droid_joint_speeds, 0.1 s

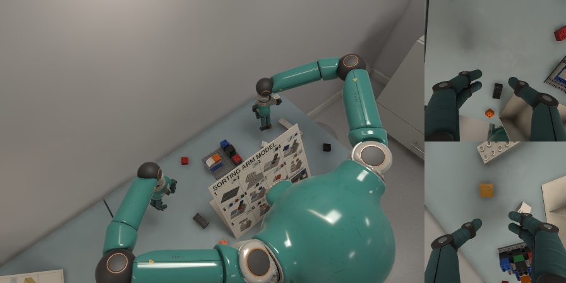R joints 108 66 -101 100 -79 68 72, 495 -224 895, 0 1 -100, -95 32 0, 46, tips 0 -32 145, 12 31 146, -12 31 147. L joints 123 86 -113 114 -75 69 -26, 433 315 953, 0 0 -100, 34 -94 0, 46, tips 0 32 146, 12 -31 147, -12 -31 147. Torso joints 454. Base. Camera 4 304 1932, 46 -24 -86, -59 -80 -9

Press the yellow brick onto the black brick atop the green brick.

[-0.12, 0.24, -0.03, -0.11, -0.01, 0.04, -0.27, 0.64, 0.000, 0.000, 0.000, 0.000, 0.000, 0.000, 0.000, 0.000, 0.000, 0.00, 0.00, 0.00, 0.00, 0.00, 0.00, 0.00, 0.64, 0.000, 0.000, 0.000, 0.000, 0.000, 0.000, 0.000, 0.000, 0.000, 0.000, 0.000, 0.000, 0.00]
